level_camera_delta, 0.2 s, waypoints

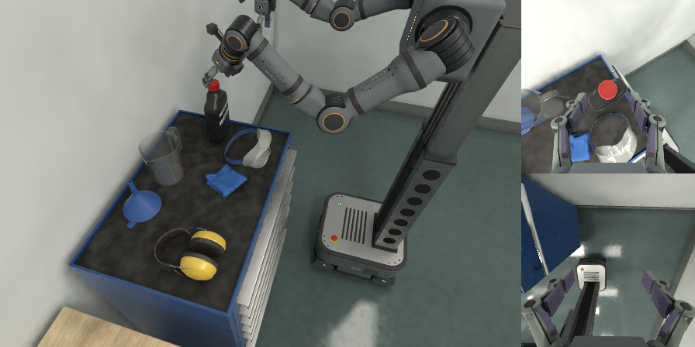R 10 648 1279, 0 100 0, 29 0 96, 106. L -136 574 859, -39 82 41, 73 0 69, 72. Camera 1789, 0 77 64, 100 0 0

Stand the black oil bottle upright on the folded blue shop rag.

R500500500 L486528515500500500500
